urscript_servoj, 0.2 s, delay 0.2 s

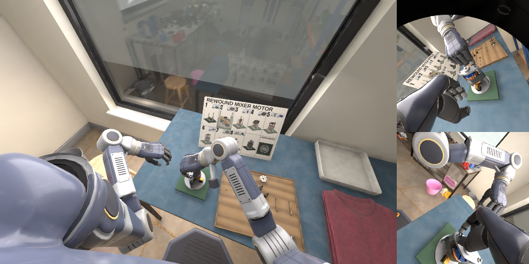R joints -27 26 -18 85 39 -88 -54, 335 146 160, 0 0 -100, -25 97 0, 0, tips 16 36 125, 16 56 126, 7 44 64, -10 43 58, -21 41 52. L joints 48 8 -2 99 52 -114 -89, 350 286 154, 10 -18 -98, -46 87 -21, 19, tips 15 -30 125, 21 -64 125, 4 -65 126, -12 -65 122, -28 -67 109. Torso joints 708. Base. Camera 105 28 764, 60 22 -77, 34 -94 0
servoj([-0.4648, 0.4545, -0.3227, 1.4749, 0.6855, -1.5280, -0.9373]) # right
rq_move(255) # right
set_thumb([0.016, 0.036, 0.125]) # right
set_index([0.016, 0.056, 0.126]) # right
set_middle([0.007, 0.044, 0.064]) # right
set_ring([-0.010, 0.043, 0.058]) # right
set_little([-0.021, 0.041, 0.052]) # right
servoj([0.8386, 0.1326, -0.0348, 1.7314, 0.9104, -1.9933, -1.5521]) # left
rq_move(204) # left
set_thumb([0.015, -0.030, 0.125]) # left
set_index([0.021, -0.064, 0.125]) # left
set_middle([0.004, -0.065, 0.126]) # left
set_ring([-0.012, -0.065, 0.122]) # left
set_little([-0.028, -0.067, 0.109]) # left
set_torso([0.708])
set_base([0.000, 0.000, 0.0000])

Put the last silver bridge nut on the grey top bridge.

servoj([-0.4646, 0.4514, -0.3233, 1.4647, 0.6849, -1.5177, -0.9459]) # right
set_thumb([0.017, 0.043, 0.123]) # right
set_index([0.017, 0.049, 0.123]) # right
set_ring([-0.010, 0.043, 0.057]) # right
set_middle([0.004, -0.064, 0.126]) # left
set_ring([-0.012, -0.066, 0.122]) # left
set_little([-0.027, -0.067, 0.109]) # left
set_base([0.000, 0.000, -0.0002])
